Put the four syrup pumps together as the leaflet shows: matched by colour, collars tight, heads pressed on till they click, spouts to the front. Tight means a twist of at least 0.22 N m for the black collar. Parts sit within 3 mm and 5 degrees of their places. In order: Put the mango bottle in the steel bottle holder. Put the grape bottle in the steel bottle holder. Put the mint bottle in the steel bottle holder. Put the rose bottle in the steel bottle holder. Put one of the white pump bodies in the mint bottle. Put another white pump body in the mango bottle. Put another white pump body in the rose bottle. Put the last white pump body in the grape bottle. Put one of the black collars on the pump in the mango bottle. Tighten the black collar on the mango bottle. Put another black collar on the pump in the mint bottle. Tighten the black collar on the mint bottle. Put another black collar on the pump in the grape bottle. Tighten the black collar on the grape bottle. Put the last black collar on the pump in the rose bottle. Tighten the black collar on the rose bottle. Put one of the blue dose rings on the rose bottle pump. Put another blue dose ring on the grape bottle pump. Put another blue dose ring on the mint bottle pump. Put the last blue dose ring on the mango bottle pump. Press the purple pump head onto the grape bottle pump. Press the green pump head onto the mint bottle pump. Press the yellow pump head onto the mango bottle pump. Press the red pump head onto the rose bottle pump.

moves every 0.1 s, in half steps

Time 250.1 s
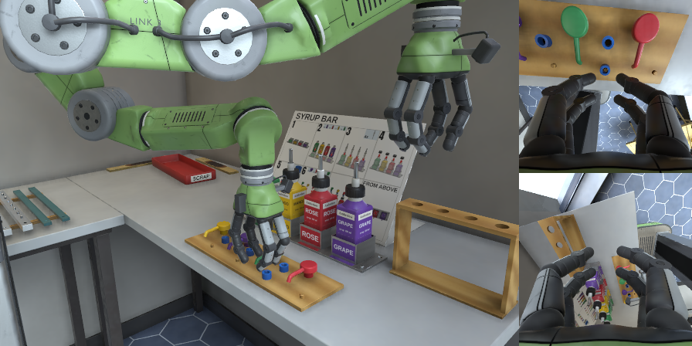C515 R558530395500600500410500456032t518476646i518524646m482524646r482476647e487494380 L497592429500600500567500426028t519522647i518478646m482478646r482522647e423523452

L498544501
L498538501
L498520501
L496506501
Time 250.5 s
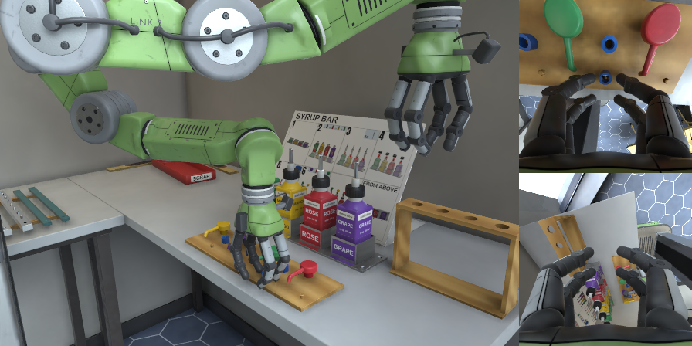C515 R558531395500600500410500456032t518476646i518524646m482524646r482476647e487494380 L497599429500600500567500426028t519522647i518478646m482478646r482522647e424525451

hold
hold
Lt500496499i500502500m500502500r500497500
L498500499t500494499i500508500m500508500r500492500
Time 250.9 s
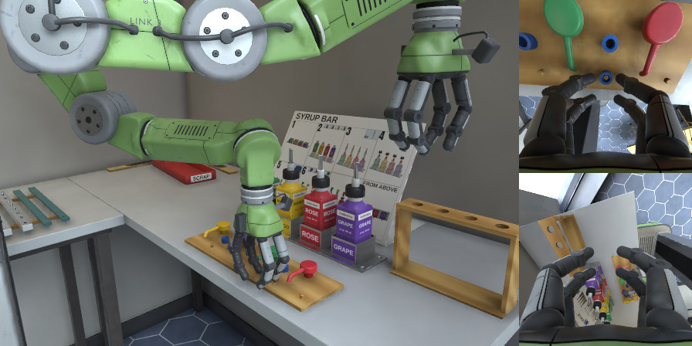C515 R558530395500600500410500456032t518476646i518524646m482524646r482476647e487494380 L497600429500600500567500426025t519520647i518479646m482479646r482521647e424525451

L498502499t500494500i500510500m500510500r500493500
L498502501t500496500i500504500m500504500
L498500501m500505500r500495500
L498498501i500502499m500501499r500498499
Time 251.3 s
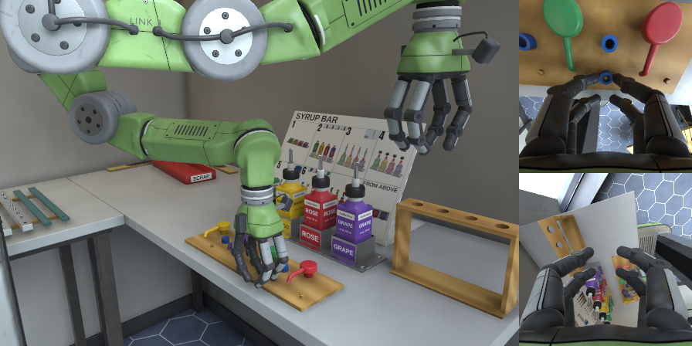C515 R558531395500600500410500456032t518476646i518524646m482524646r482476647e487494380 L497600429500600500567500426017t519517647i518484647m482486646r482513647e424525451

L498484501
L501464504500498500500t500498499i500504499m500501499r500499499
L511446518500492500500m500501500
L524434532500488500500
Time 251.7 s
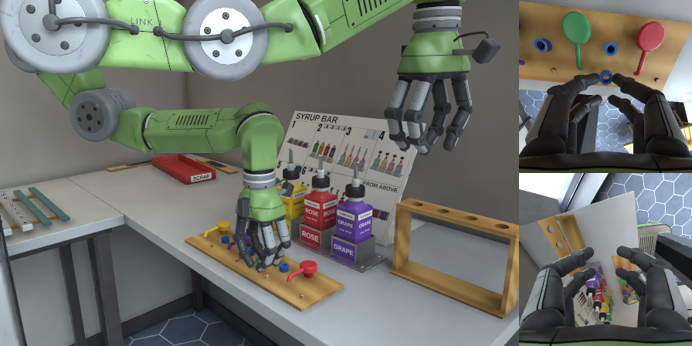C515 R558531395500600500410500456032t518476646i518524646m482524646r482476647e487494380 L499591431500600500570500429016t519516647i518484646m482488646r482512646e424524452

L536424546500482500500
L546414555500478500500
L551410561502476501500
L551412561502476501500
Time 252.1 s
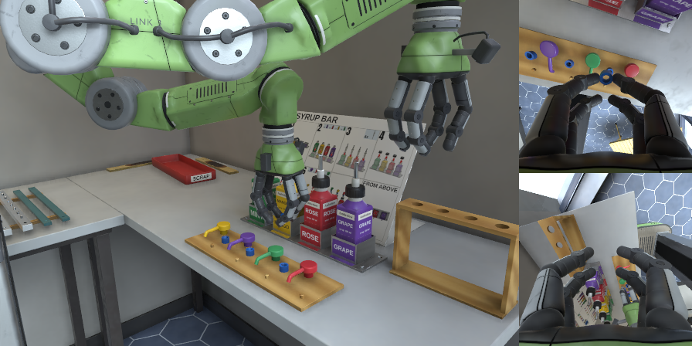C515 R558531395500600500410500456032t518476646i518524646m482524646r482476647e487494380 L508575442501600500579499439016t519517646i518484646m482488646r482512646e431518453

L550412563502474501500
L552412563502474501500
L552414563500476500500
L552416563500476500500
